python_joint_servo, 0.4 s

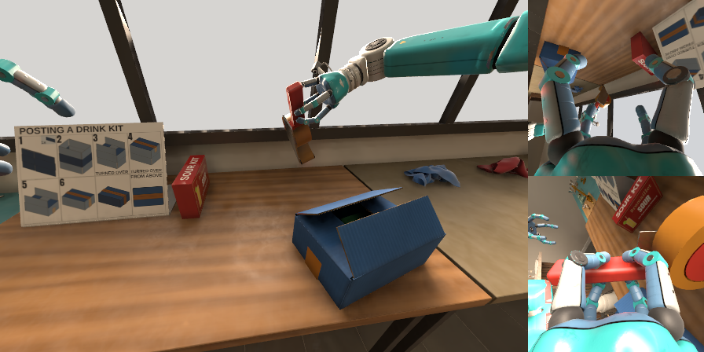R joints 61 53 -55 59 -44 68 -69, 593 -235 317, 12 85 -52, -25 -48 -84, 27, tips 0 -20 122, 21 0 122, 0 20 123, -20 0 122. L joints 78 77 -75 126 -93 47 150, 441 189 344, 34 -46 -82, 22 89 -41, 100, tips 0 57 123, 57 0 123, 0 -56 123, -56 0 123. Torso joints 581. Base. Head -16 30. Camera 163 -25 400, 83 -24 -50, -27 -96 0
right.servo_j([1.073, 0.921, -0.963, 1.036, -0.774, 1.182, -1.210])
right.gripper.move(0.027)
right.move_thumb(0.000, -0.020, 0.122)
right.move_index(0.021, 0.000, 0.122)
right.move_middle(0.000, 0.020, 0.123)
right.move_ring(-0.020, 0.000, 0.122)
left.servo_j([1.361, 1.351, -1.314, 2.191, -1.628, 0.821, 2.610])
left.gripper.move(0.100)
left.move_thumb(0.000, 0.057, 0.123)
left.move_index(0.057, 0.000, 0.123)
left.move_middle(0.000, -0.056, 0.123)
left.move_ring(-0.056, 0.000, 0.123)
torso.move(0.581)
base.move(0.000, 0.000, 0.000)
head.move(-0.277, 0.524)

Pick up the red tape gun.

right.servo_j([0.989, 0.972, -0.888, 1.096, -0.669, 1.056, -1.089])
right.gripper.move(0.012)
right.move_thumb(0.000, 0.008, 0.104)
right.move_index(-0.018, 0.000, 0.090)
right.move_middle(0.001, -0.021, 0.088)
right.move_ring(0.018, 0.000, 0.091)
left.servo_j([1.361, 1.353, -1.314, 2.193, -1.629, 0.821, 2.611])
left.move_thumb(0.000, 0.056, 0.123)
left.move_middle(0.000, -0.057, 0.123)
left.move_ring(-0.057, 0.000, 0.123)
